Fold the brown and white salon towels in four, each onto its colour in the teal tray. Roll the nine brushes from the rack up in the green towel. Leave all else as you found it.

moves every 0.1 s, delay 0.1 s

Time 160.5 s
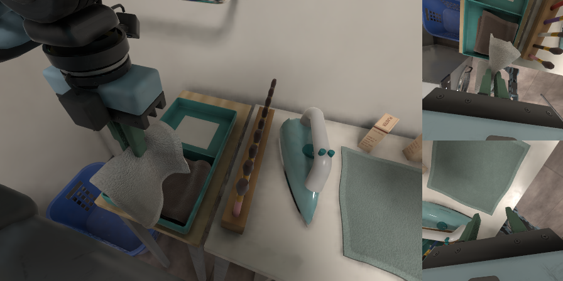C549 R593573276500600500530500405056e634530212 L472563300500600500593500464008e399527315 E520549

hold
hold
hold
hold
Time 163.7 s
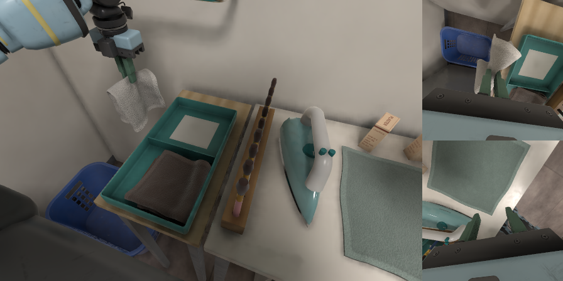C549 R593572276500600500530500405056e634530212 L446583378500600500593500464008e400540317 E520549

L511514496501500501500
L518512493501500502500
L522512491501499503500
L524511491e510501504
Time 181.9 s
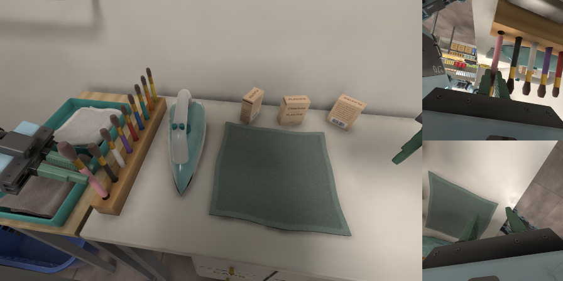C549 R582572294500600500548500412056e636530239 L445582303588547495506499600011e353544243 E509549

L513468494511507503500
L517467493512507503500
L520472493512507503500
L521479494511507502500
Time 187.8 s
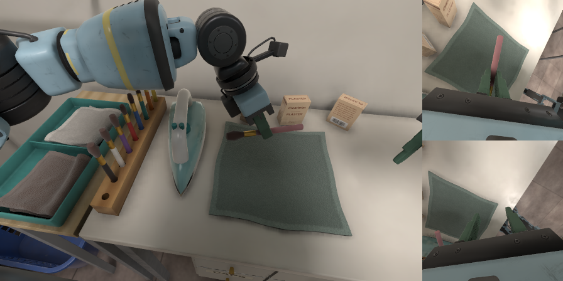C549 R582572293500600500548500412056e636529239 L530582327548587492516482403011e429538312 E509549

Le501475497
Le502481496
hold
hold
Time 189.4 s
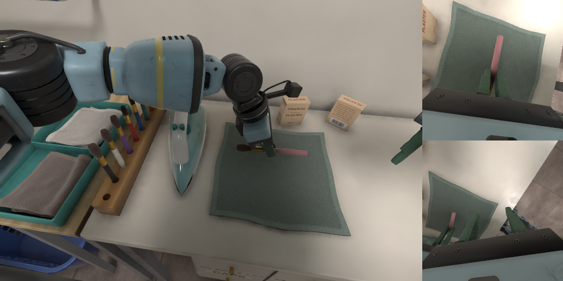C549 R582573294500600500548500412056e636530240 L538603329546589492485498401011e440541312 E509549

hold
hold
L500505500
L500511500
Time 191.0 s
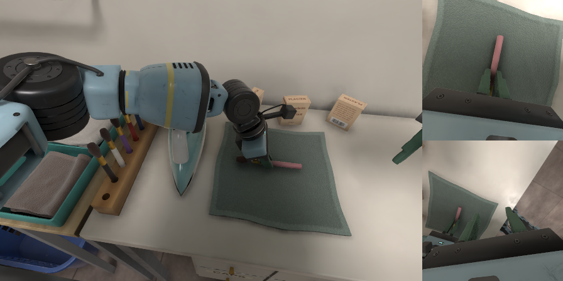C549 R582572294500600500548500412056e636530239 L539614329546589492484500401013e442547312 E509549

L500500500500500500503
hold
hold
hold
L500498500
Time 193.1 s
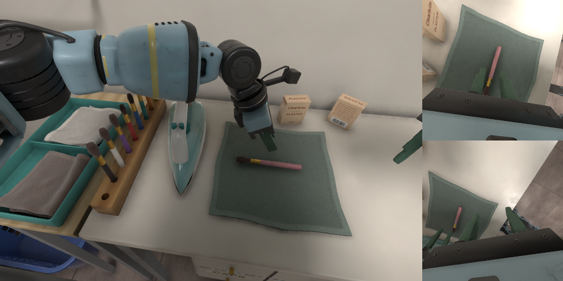C549 R582572294500600500548500413056e636529239 L536594332547588492495494400030e438537312 E509549

L488471507492485500500e487482497
L487475505492485500500e487485498
L487480501490486499500e485491498
L486483499489486499500e483493497
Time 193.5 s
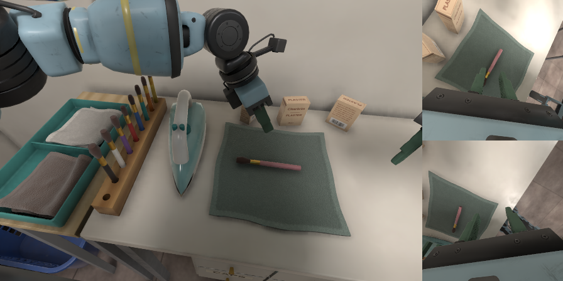C549 R582573294500600500548500413056e636529239 L531583335549587492517481403030e433531311 E509549

L486483496490486498500
L486486493489486498500
L486486491489486498500
L486486489489486498500
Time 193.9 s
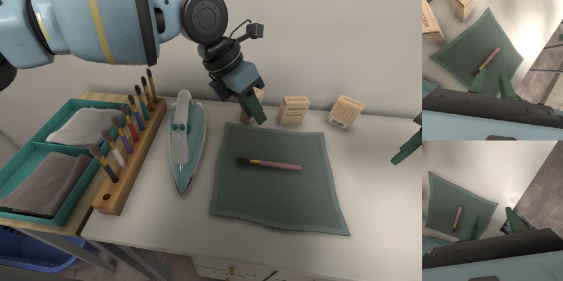C549 R582573294500600500548500412056e636530240 L525576333553584489536465413030e425528310 E509549

L485487487489486498500
L485487486489486498500
L485487485489486499500e478489491
L484488483489486499500e476488489
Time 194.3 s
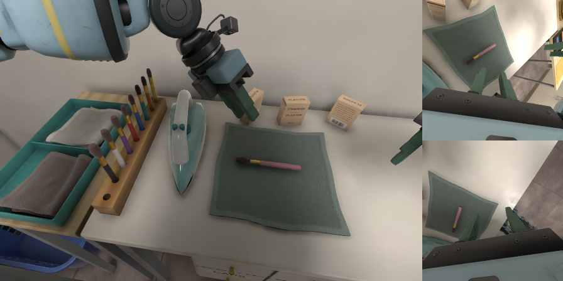C549 R582573294500600500548500413056e636530239 L518570327558580487552451430030e415526308 E509549

L484489483489485498500
L483489483489486498500
L483491483489486498500
L483492484489486498500
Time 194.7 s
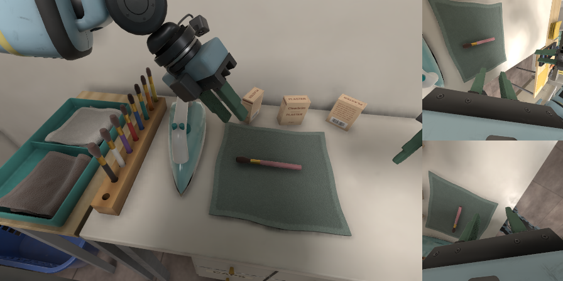C549 R582572294500600500548500412056e636530239 L511565319563577488564440452030e405521303 E509549

L482493485489486499500
L481494485489486499500
L481495487489486498500e476495483
L481496489489486498500
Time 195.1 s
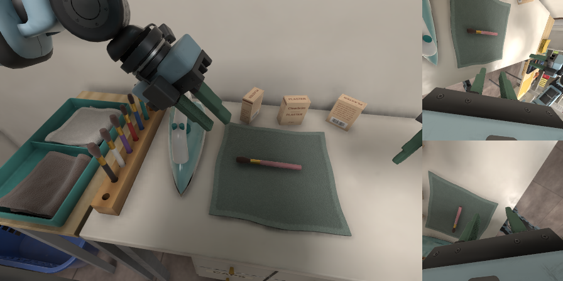C549 R582572294500600500548500412056e636530239 L503562313567574490570433477030e394520297 E509549

L480496491489486498500
L479498493489486498500
L477499496488487498500
L476500497487488498500
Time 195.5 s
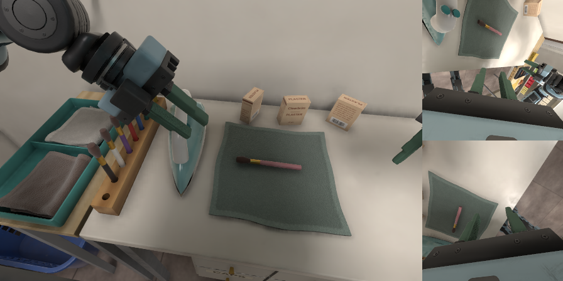C549 R582572294500600500548500412056e636530239 L494560310571570493570429504030e383519289 E509549

L474501497487488498500
L471501497487488498500
L469501497486488498500e476512475
L468501498486488498500e477512473
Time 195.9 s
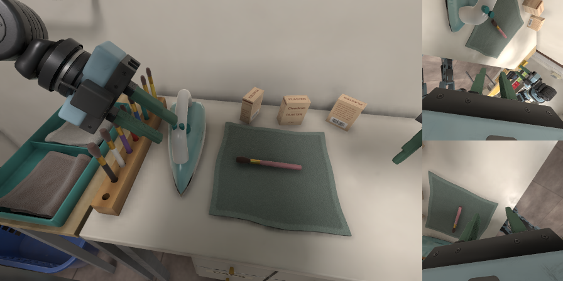C549 R582572294500600500548500412056e636530239 L482561308575566492565430531030e373525281 E509549

L467501499486488498500e477517472
L466501499486488498500e479522472
L466502500487488498500
L466502501487488498500
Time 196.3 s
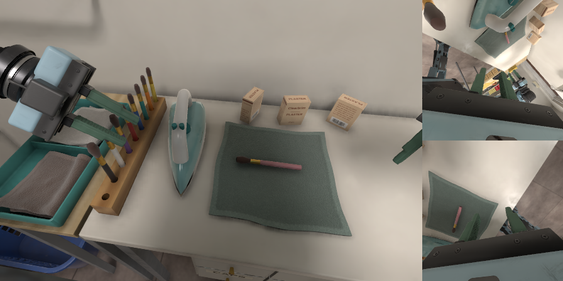C549 R582572293500600500548500413056e636529239 L467561308578562493554438556030e363531268 E509549

L467502502487488498500
L468503502486488498500
L471503502486488498500
L473503503487488498500
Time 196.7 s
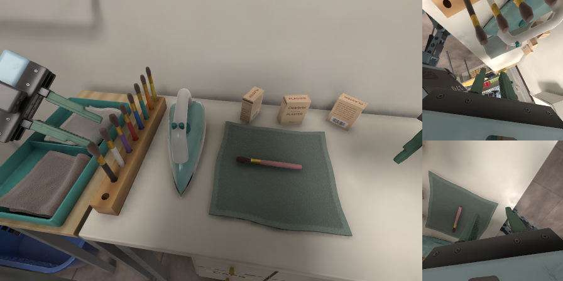C549 R582571293500600500548500412056e636529239 L453562309581558496540450577030e357539257 E509549

L474506504487489497500
L474509505487491497500
L474513504487492497500
L476515504487492496500
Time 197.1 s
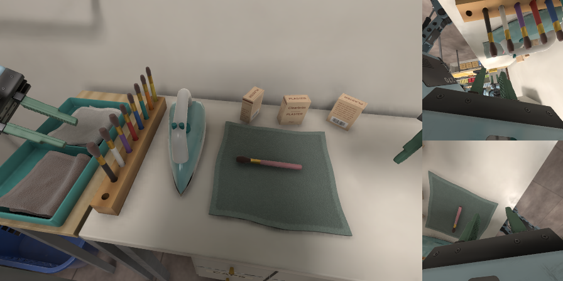C549 R582571293500600500548500412056e636529239 L442565311584554497525465590030e354544248 E509549

L482518503487492496500
L488520502487492497500
L495523502489494498500
L501526502491495499500
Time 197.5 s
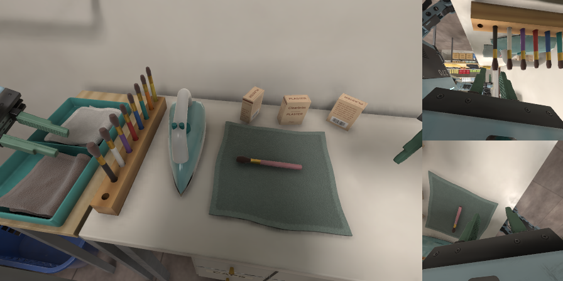C549 R582571293500600500548500412056e636529239 L435573312587549497513483598030e353547244 E509549

L505530502492496499500
L507531502493496499500
L507528502493495499500
L507522502493496499500
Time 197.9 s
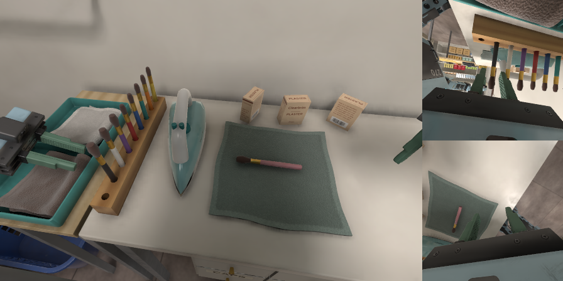C549 R582571293500600500548500412056e636529239 L437585313588547497506494600030e354547246 E509549

L508516502495498499500
L509511501
L509508500
L510507500
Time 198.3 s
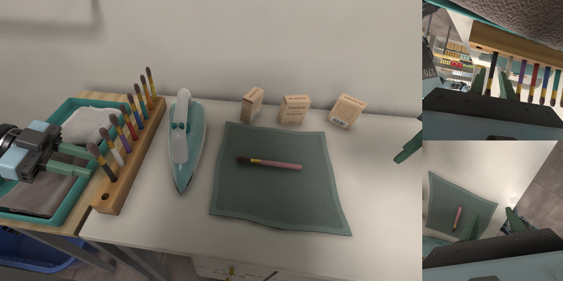C549 R582571293500600500548500412056e636529239 L440592313589546497503500600030e354547250 E509549

L510506500
L511505499
L512503499
L512501499
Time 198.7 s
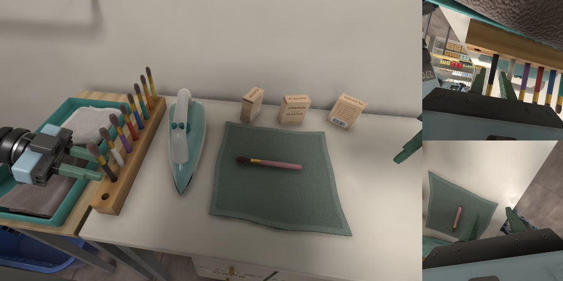C549 R582571293500600500548500412056e636529239 L445595313589546497503500600030e355546253 E509549

L507500500
L502500500
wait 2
L500500500500500500491
hold
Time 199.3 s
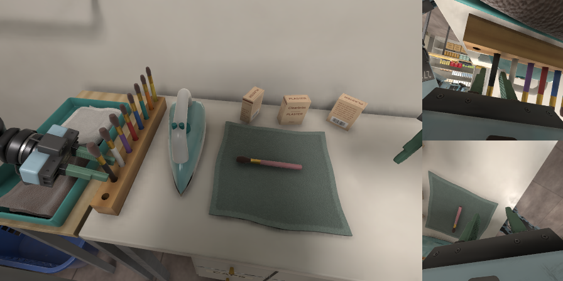C549 R582571293500600500548500412056e636529239 L447595313589546497503500600030e356546255 E509549

hold
hold
L500500500500500500492
hold
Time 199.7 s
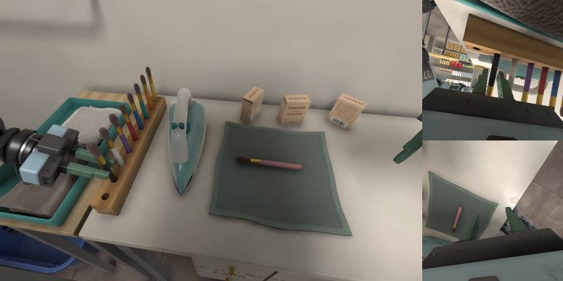C549 R582571293500600500548500412056e636529239 L447595313589546497503500600021e356546255 E509549

hold
hold
L500500500500500500494
hold
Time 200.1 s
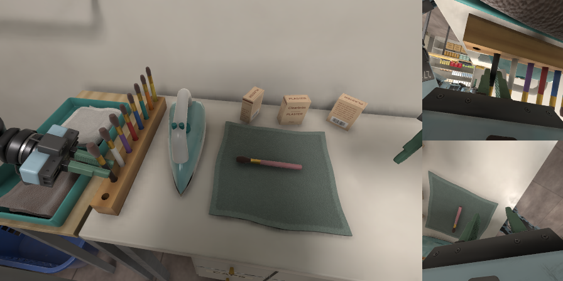C549 R582571293500600500548500412056e636529239 L447595313589546497503500600012e356546255 E509549

hold
hold
L500500500500500500496
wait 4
L500495500
L500490500
L500487500
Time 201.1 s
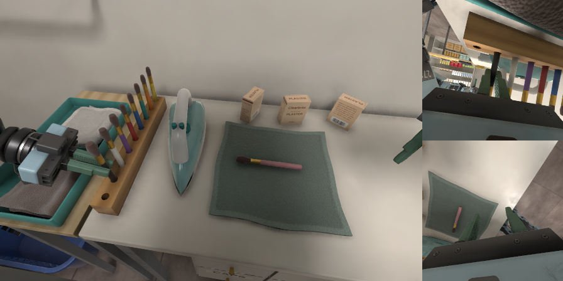C549 R582571293500600500548500412056e636529239 L447593313589546497503500600011e356546254 E509549

L500486500
L500484500
L500482500
L500481500
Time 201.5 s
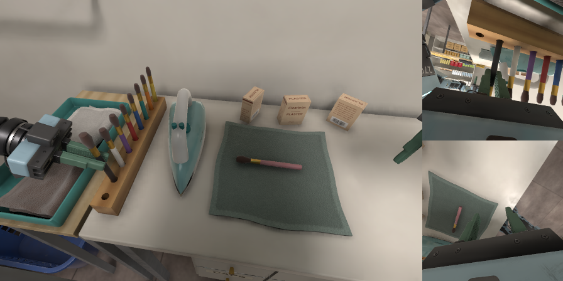C549 R582571293500600500548500412056e636529239 L447587313589546497503500600011e355546253 E509549

L501480499501500500500
L504476498505503502500
L508472497509505503500
L513468494511507503500
